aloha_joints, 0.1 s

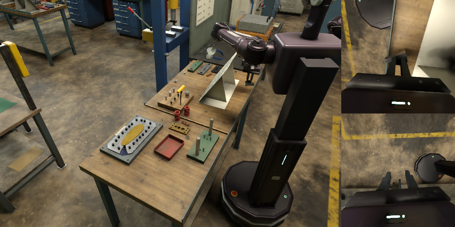R joints 134 57 -141 106 -83 13 60, 440 -394 1073, -7 -18 -98, -93 38 0, 40. L joints 95 36 -112 113 -71 -3 146, 407 122 954, 0 0 -100, 34 94 0, 12. Torso joints 817. Base. Camera -1056 564 1826, 77 7 -63, 7 -100 -2
[1.667, 0.621, -1.953, 1.977, -1.238, -0.059, 2.556, 0.11, 2.344, 1.003, -2.459, 1.844, -1.446, 0.220, 1.052, 0.36, 0.817, 0.000, 0.000, 0.000]

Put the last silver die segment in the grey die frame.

[1.667, 0.617, -1.952, 1.972, -1.239, -0.056, 2.556, 0.00, 2.340, 1.001, -2.459, 1.837, -1.443, 0.220, 1.048, 0.36, 0.817, -0.041, 0.021, 0.002]
